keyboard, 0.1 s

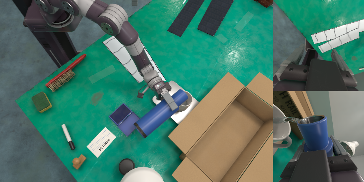R 158 737 239, 50 1 -87, -12 -99 -9, 77. L -6 637 800, 0 100 0, 0 0 -100, 94. Camera 908, 0 92 40, 100 0 0

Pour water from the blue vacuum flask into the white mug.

R> x10
